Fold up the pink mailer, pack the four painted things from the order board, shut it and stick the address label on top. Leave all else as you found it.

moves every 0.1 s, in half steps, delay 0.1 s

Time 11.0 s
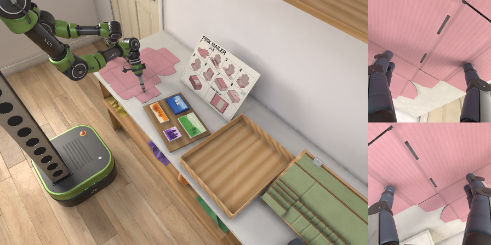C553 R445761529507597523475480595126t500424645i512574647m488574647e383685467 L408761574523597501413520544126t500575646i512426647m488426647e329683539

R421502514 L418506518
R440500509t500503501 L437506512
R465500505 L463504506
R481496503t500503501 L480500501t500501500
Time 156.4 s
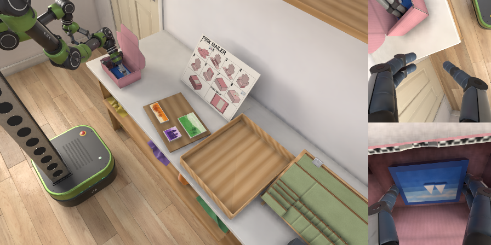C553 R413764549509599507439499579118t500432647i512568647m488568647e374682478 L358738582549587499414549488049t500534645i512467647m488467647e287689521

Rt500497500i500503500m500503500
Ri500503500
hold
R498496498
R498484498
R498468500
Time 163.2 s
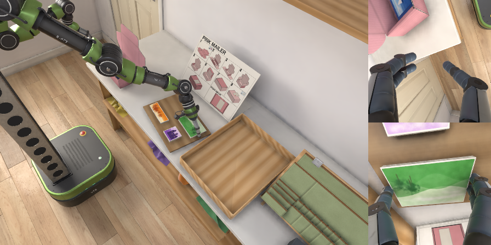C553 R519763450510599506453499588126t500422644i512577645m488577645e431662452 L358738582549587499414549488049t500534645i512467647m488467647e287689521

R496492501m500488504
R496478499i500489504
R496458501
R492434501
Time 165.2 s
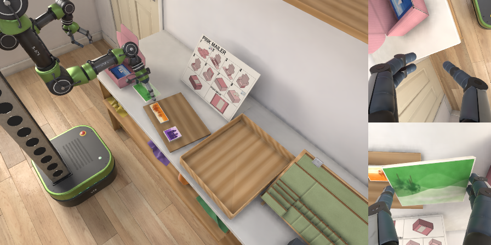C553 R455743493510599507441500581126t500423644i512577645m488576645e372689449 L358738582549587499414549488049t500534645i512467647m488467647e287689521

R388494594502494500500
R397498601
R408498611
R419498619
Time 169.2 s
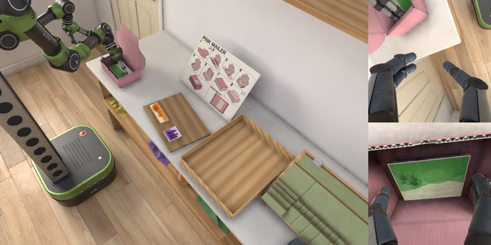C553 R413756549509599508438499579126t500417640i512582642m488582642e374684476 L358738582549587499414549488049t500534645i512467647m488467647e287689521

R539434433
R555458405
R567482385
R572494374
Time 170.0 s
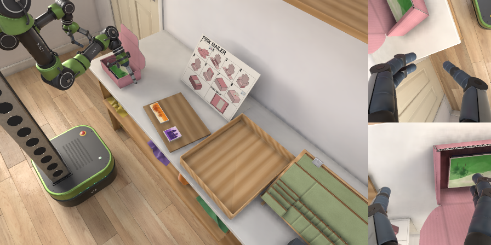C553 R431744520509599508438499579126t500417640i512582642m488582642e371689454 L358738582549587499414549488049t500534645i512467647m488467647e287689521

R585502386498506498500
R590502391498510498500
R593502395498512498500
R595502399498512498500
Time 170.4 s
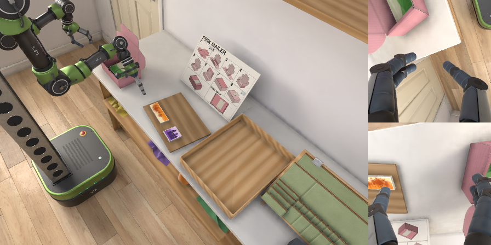C553 R445744501508599508441499580126t500417640i512582642m488582642e369690448 L358738582549587499414549488049t500534645i512467647m488467647e287689521

R597502400498512498500
R597504400498512498500
R593506399500514498500
R588506404500514498500
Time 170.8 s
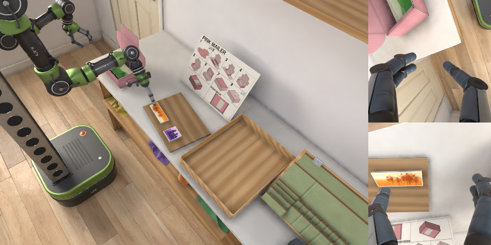C553 R461745484509599507446499584126t500417640i512582642m488582642e372689448 L358738582549587499414549488049t500534645i512467647m488467647e287689521

R571518422
R551536447498506498500
R529542472
R512530488
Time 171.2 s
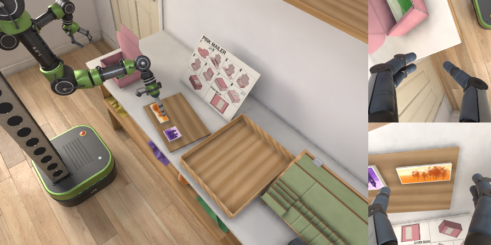C553 R473748470509599507451499587126t500417640i512582642m488582642e378689449 L358738582549587499414549488049t500534645i512467647m488467647e287689521

hold
hold
hold
hold
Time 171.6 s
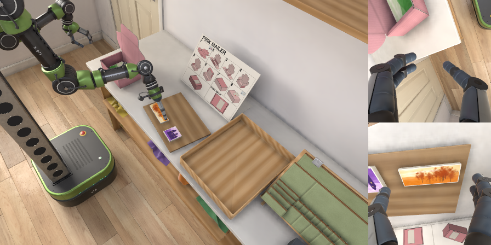C553 R475752469510599506452500588126t500417640i512582642m488582642e380688449 L358738582549587499414549488049t500534645i512467647m488467647e287689521

hold
hold
hold
R498498502
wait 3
R498520498t500497498i500503498m500503498
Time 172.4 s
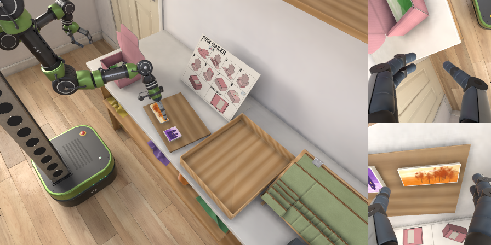C553 R475752469510599506452500588126t500417640i512582642m488582642e380688449 L358738582549587499414549488049t500534645i512467647m488467647e287689521

R496540497
R496552497t500497499
R496548497
R498538498
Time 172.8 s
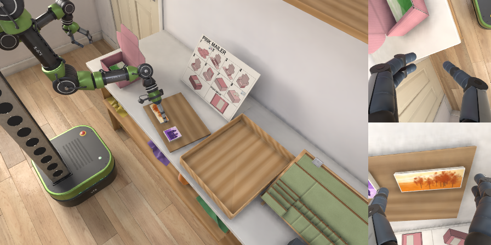C553 R475758469510599506452500588126t500414639i512585640m488585640e380688450 L358738582549587499414549488049t500534645i512467647m488467647e287689521

R500526498
R500514500
hold
R498502500
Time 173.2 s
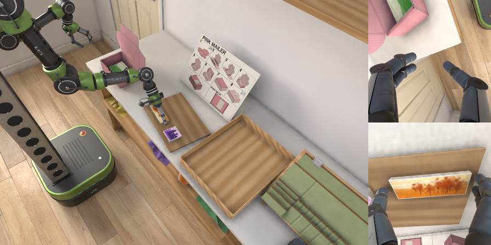C553 R475763469510599506452500588126t500414639i512585640m488585640e381688450 L358738582549587499414549488049t500534645i512467647m488467647e287689521

hold
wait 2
Rt500510506i500491505m500493505
Rt500514507i500488507m500489507
Rt500514505i500488506m500488506
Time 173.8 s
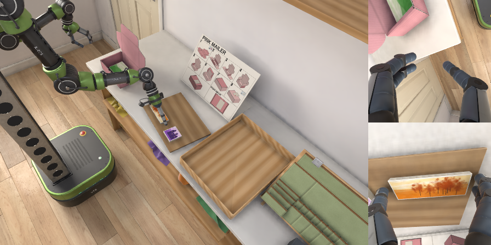C553 R475763469510599506452500588126t500415640i512584641m488584640e381688450 L358738582549587499414549488049t500534645i512467647m488467647e287689521

Rt500508502i500489503m500487503
Rt500502501i500497501m500498501
Rt500508504i500495502m500495502
Rt500515507i500492504m500492504
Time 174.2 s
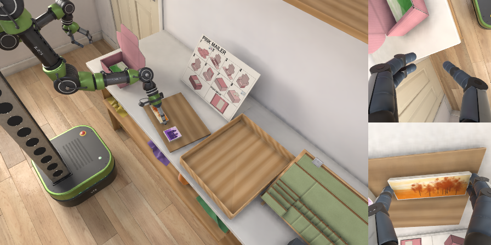C553 R475763469510599506452499588126t500422643i512577644m488576644e381688450 L358738582549587499414549488049t500534645i512467647m488467647e287689521

Rt500515506i500490504m500490504
R498492500t500516506i500487505m500488505
R498480500t500515505
R496458501
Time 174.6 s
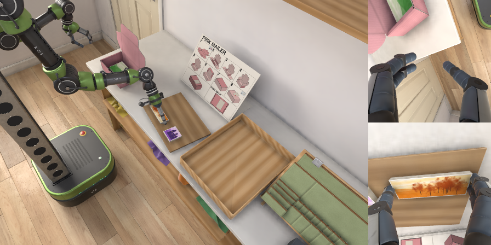C553 R475762469510599506452500588126t500424645i512578644m488577645e381688450 L358738582549587499414549488049t500534645i512467647m488467647e287689521

R491436503
R477424519500498500500
R455424542500494500500
R431438566500492502500
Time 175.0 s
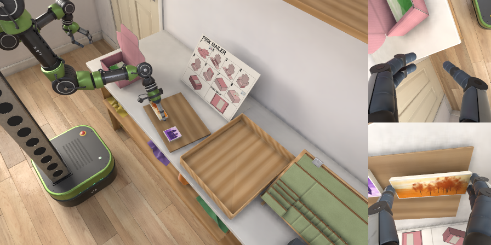C553 R474754470511599506452500588126t500425645i512578644m488577645e379689449 L358738582549587499414549488049t500534645i512467647m488467647e287689521

R413454588500488502500
R402470596500486502500
R397480599502486500500
R399486600502486500500
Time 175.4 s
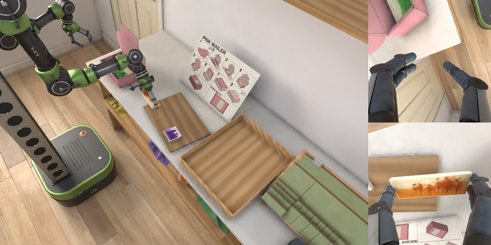C553 R461745482510599506447500585126t500425645i512578644m488577645e372689448 L358738582549587499414549488049t500534645i512467647m488467647e287689521

R401486600502488500500
R407488605502488502500
R408492609502490502500
R411496614
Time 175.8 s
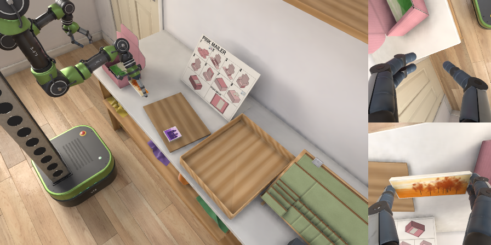C553 R445743499510599507441500580126t500425645i512578644m488577645e368690447 L358738582549587499414549488049t500534645i512467647m488467647e287689521

R416500621
R420500623
R424498624
R426498624
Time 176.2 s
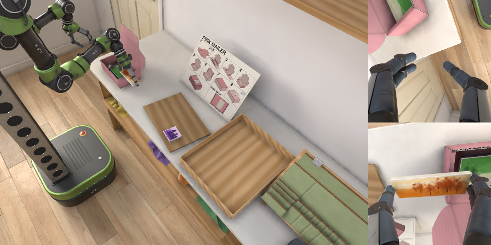C553 R431743519509599507438500579126t500425645i512578644m488577645e370689453 L358738582549587499414549488049t500534645i512467647m488467647e287689521

R426498622
R430510612
R436532599
R450556573
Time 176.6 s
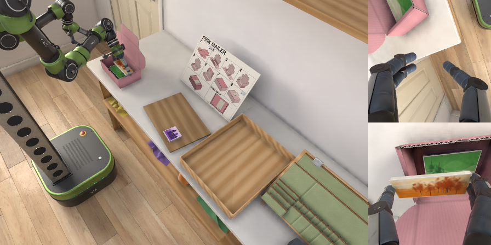C553 R419743539509599507438500579126t500425645i512578644m488577645e373686467 L358738582549587499414549488049t500534645i512467647m488467647e287689521

R471572542
R485570518
R495558505
R498540500
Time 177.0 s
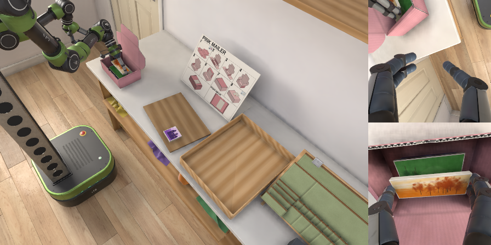C553 R413754549509599507438500579126t500425645i512578644m488577645e374684476 L358738582549587499414549488049t500534645i512467647m488467647e287689521

hold
hold
hold
hold
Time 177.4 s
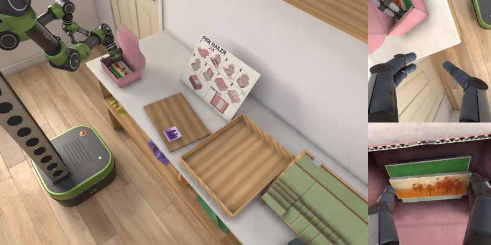C553 R412758549509599508438499579126t500425645i512577645m488577645e374683477 L358738582549587499414549488049t500534645i512467647m488467647e287689521

Rt500507503i500493503m500494503
Rt500501500i500500501m500500501
R500500498t500499499i500501499m500501499
Rt500497499i500503498m500502498
Rt500496498i500503497m500503497
Rt500494496i500505496m500505496
Rt500495497i500503498m500503498
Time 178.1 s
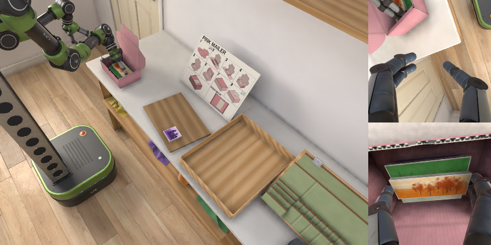C553 R413759549509599508438499579126t500422644i512580643m488579644e374683477 L358738582549587499414549488049t500534645i512467647m488467647e287689521

Rt500497498i500501500
R500492498i500499501
R500478498
R501458496
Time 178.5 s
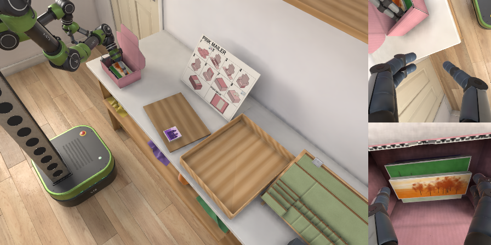C553 R413759549509599508438499579126t500417641i512583641m488583641e374683477 L358738582549587499414549488049t500534645i512467647m488467647e287689521

R498438498
R507430481
R526434451
R534450440
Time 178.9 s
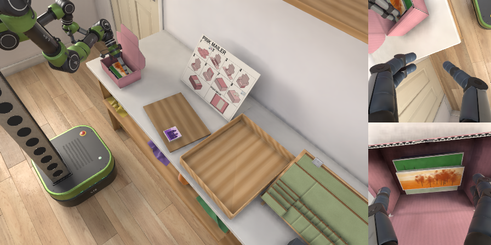C553 R413750549509599508438499579126t500417641i512582642m488583642e373684474 L358738582549587499414549488049t500534645i512467647m488467647e287689521

R526470453
hold
hold
hold
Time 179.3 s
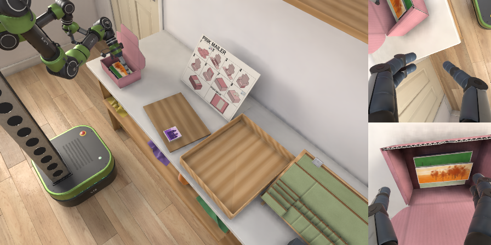C553 R417744541508599508438499579126t500417641i512582642m488583642e373686468 L358738582549587499414549488049t500534645i512467647m488467647e287689521

R500500500
R503500492t500504502i500496502m500496502
R525500459t500512505i500489505m500489505
R547500420i500489505m500489505
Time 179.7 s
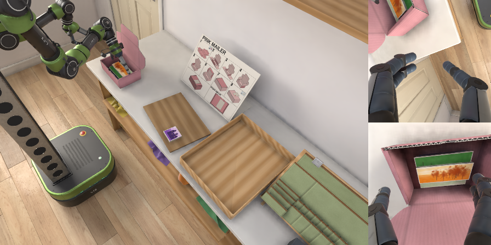C553 R417744541509599508438499579126t500417641i512582642m488582642e373686468 L358738582549587499414549488049t500534645i512467647m488467647e287689521

R564500391t500509503i500491503m500491503
R570500377t500511501i500489501m500490501
R572498376t500513500i500487500m500487500
R574496376t500512500i500488500m500487500
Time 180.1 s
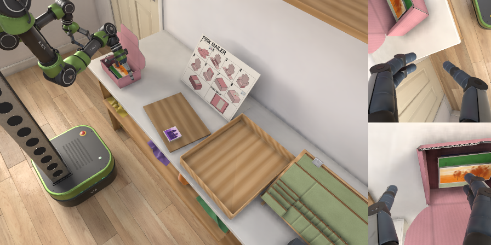C553 R426744526508599508438499579122t500430646i512569647m488569646e372688457 L358738582549587499414549488049t500534645i512467647m488467647e287689521

R580498379498502498500t500511500i500489500m500488500
R583498381498504498500t500508501i500494501m500493501
R585500382498506498500t500502500i500497500m500497500
R583498381498508498500t500508500i500494500m500493500
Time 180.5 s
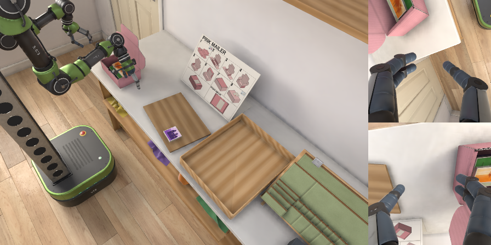C553 R440744506508599508439499579093t500445646i512555647m488555647e369689448 L358738582549587499414549488049t500534645i512467647m488467647e287689521

R583500383498508498500t500518499i500486500m500485500
R585500386498508498500t500504500i500497500m500496500
R585502386498508498500t500494500i500503500m500504500
R587502386498508498500t500489500
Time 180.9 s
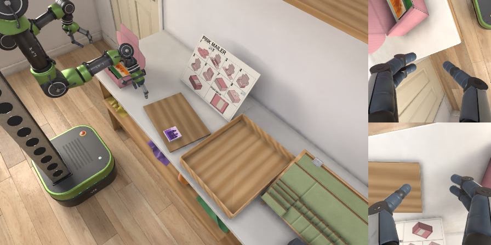C553 R454744487509599508442499582071t500457646i512546647m488545647e368690446 L358738582549587499414549488049t500534645i512467647m488467647e287689521

R587502386500508498500
R587500386500508498500
R587500386498508498500
R586500388498508498500
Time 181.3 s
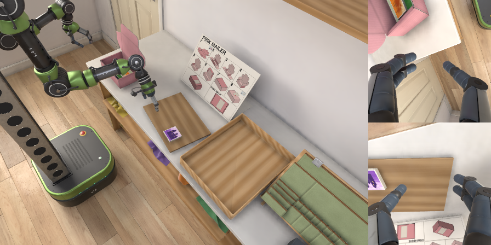C553 R468744468509599508446499584088t500446646i512552647m488552647e372689447 L358738582549587499414549488049t500534645i512467647m488467647e287689521

R586500390498508500500
R586500390498508500500
R583502394498508498500
R574506400498508498500
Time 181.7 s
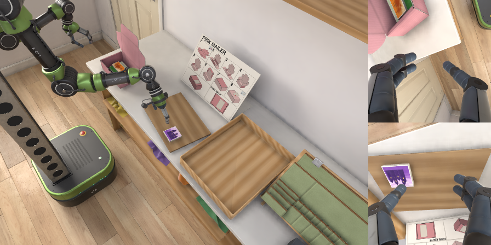C553 R483745450509599507450499586089t500446646i512552647m488552647e383688447 L358738582549587499414549488049t500534645i512467647m488467647e287689521

R554524425
R531538454
R511536480
hold
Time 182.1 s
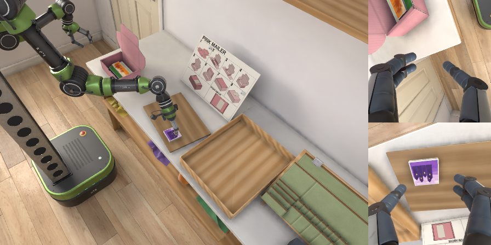C553 R493748436510599506452499588089t500446646i512552647m488552647e392686445 L358738582549587499414549488049t500534645i512467647m488467647e287689521

hold
R498500500
hold
hold
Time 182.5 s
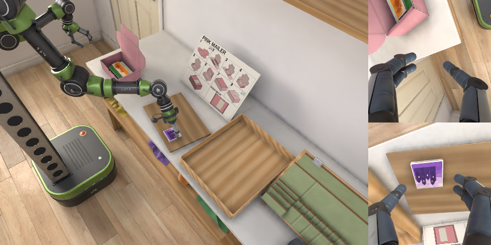C553 R494751435510599506453500588089t500446646i512552647m488552647e393685444 L358738582549587499414549488049t500534645i512467647m488467647e287689521

R502518498
R503538496500498500500
R503548496
R500548498
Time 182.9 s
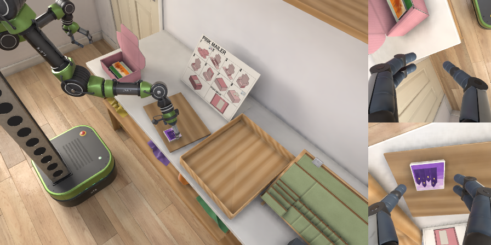C553 R494755435510599506452500588089t500446646i512552647m488552647e394685444 L358738582549587499414549488049t500534645i512467647m488467647e287689521

R500538500
R500530500
hold
hold
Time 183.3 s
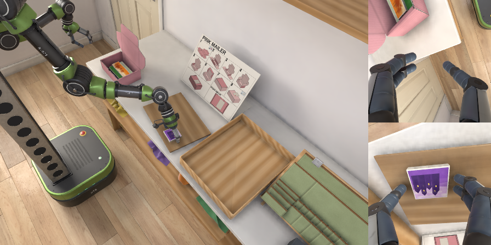C553 R495762435510599506452500588089t500446646i512553647m488552647e396684444 L358738582549587499414549488049t500534645i512467647m488467647e287689521

hold
hold
Rt500504500i500496500m500496500
Rt500511500i500488500m500488500
Rt500511500
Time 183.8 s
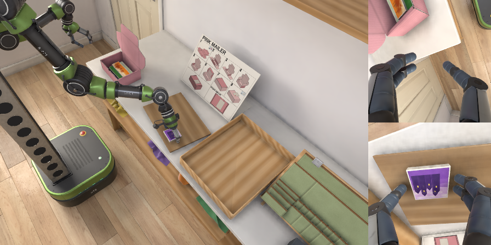C553 R495762435510599506452499588086t500448646i512553646m488551647e396684444 L358738582549587499414549488049t500534645i512467647m488467647e287689521

Rt500511500i500487500m500488500
Rt500511500i500487501m500489500
Rt500499500i500487501m500501500
Rt500502499i500498500m500497499
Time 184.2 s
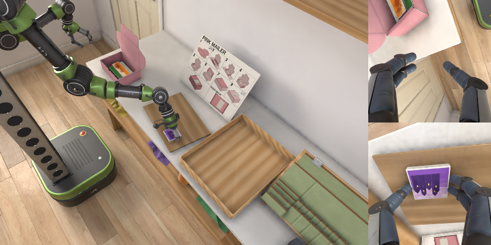C553 R495762435510599506452499588067t500458646i512543646m488541647e397684444 L358738582549587499414549488049t500534645i512467647m488467647e287689521

Rt500507499i500496500m500492499
Rt500515498i500494500m500488499
Ri500492500
Rt500514498i500490500m500486499
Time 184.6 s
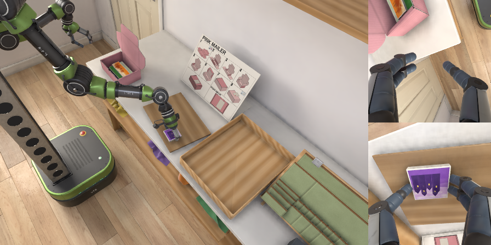C553 R495762435510599506452499588065t500460645i512543646m488542647e397684444 L358738582549587499414549488049t500534645i512467647m488467647e287689521

R496490497i500489499m500485498
R496472499
R496446501
R490424511
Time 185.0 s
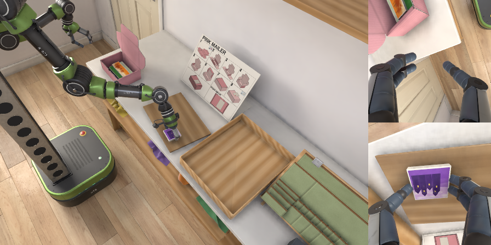C553 R495759435510599506452499588065t500460645i512542646m488541647e396684444 L358738582549587499414549488049t500534645i512467647m488467647e287689521

R468422535500498500500
R446432562500496500500
R426456586500494500500
R416476600500492500500
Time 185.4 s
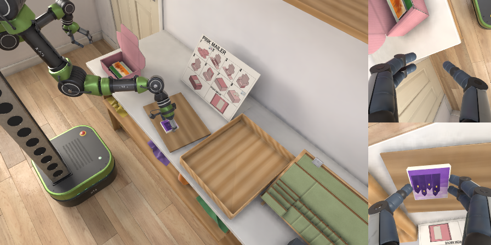C553 R490748441510599506451500587065t500460645i512542646m488541646e390686445 L358738582549587499414549488049t500534645i512467647m488467647e287689521

R410488607500492500500
R410492609502492500500
R410492611502492502500
R410492611502492502500
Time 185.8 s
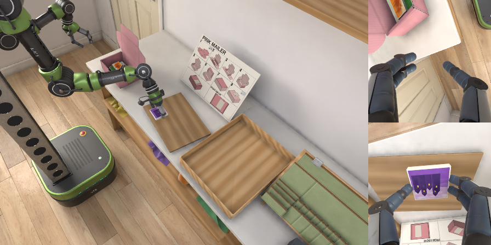C553 R475745459510599506447500585065t500460645i512542646m488541646e377689447 L358738582549587499414549488049t500534645i512467647m488467647e287689521

R407490613502492502500
R407490613502492500500
R407490615502492500500
R409490615502492500500
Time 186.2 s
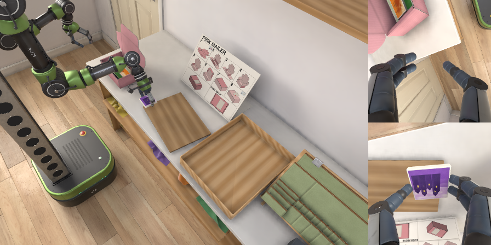C553 R460744478510599507443500582065t500460645i512542646m488541646e369690446 L358738582549587499414549488049t500534645i512467647m488467647e287689521

R409492615502492502500
R413492614502492502500
R415492614
R417492617502496500500
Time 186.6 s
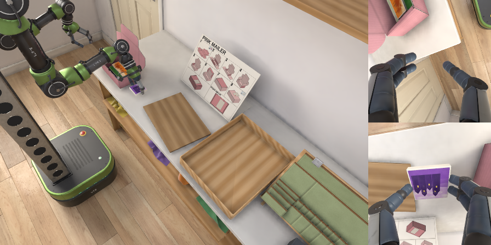C553 R445742497510599507440500580065t500460645i512542646m488541646e367690446 L358738582549587499414549488049t500534645i512467647m488467647e287689521

R417496619
R418498621500498502500
R422498623
R426498624
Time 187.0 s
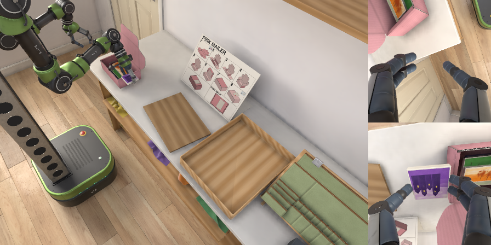C553 R432742516510599507439501579065t500460645i512542646m488541646e369689451 L358738582549587499414549488049t500534645i512467647m488467647e287689521

R428498624
R428500624
R431510617
R435526603
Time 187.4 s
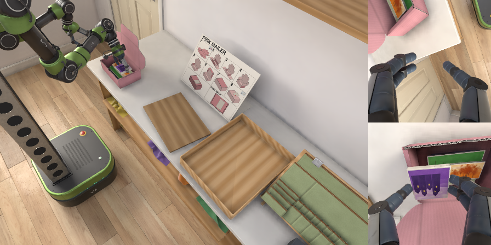C553 R420742537509599507439501579065t500460645i512542646m488541646e373687464 L358738582549587499414549488049t500534645i512467647m488467647e287689521

R455548570
R474562536
R490562513
R496550501
